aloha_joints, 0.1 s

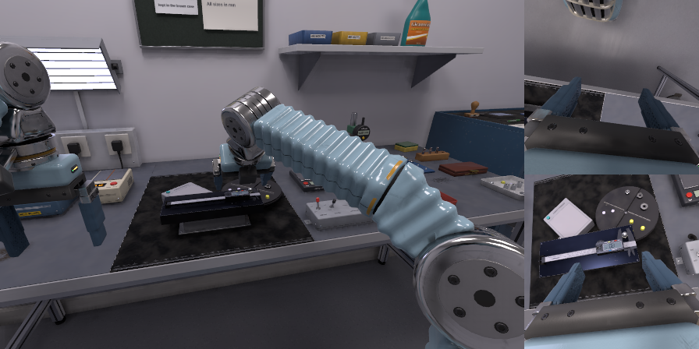R joints -19 19 20 70 -46 72 -143, 586 -92 952, 65 0 -76, 0 -100 0, 94. L joints -25 12 0 60 -20 115 17, 424 203 959, 0 0 -100, 0 100 0, 94. Torso joints 255. Camera 62 -20 1194, 89 -21 -40, -22 -97 0
[-0.432, 0.216, 0.003, 1.041, -0.351, 2.012, 0.304, 1.00, -0.336, 0.325, 0.355, 1.219, -0.804, 1.250, -2.501, 1.00, 0.255]

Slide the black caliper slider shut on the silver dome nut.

[-0.432, 0.217, 0.003, 1.041, -0.352, 2.012, 0.304, 1.00, -0.343, 0.304, 0.359, 1.236, -0.799, 1.265, -2.493, 1.00, 0.255]
